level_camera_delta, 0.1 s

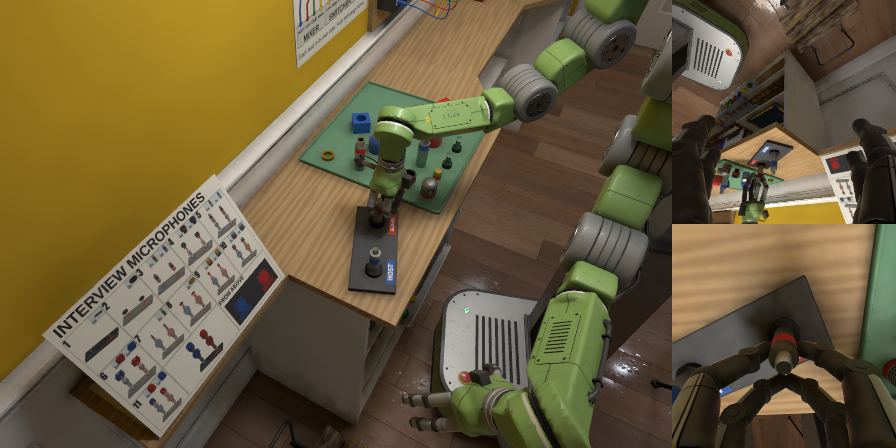R 124 870 794, 0 100 0, 51 0 86, 19, tips 18 -17 146, 18 18 146, -18 6 146, -18 -4 146. L 193 765 295, -18 87 47, -94 0 -35, 126, tips 18 74 147, 18 -74 147, -18 -74 147, -18 74 147. Base. Camera 946, 0 76 65, 100 0 0

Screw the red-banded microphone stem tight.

R499502497500519500485t500517493i500475488m500476486r500525485 L500500500 B500500500
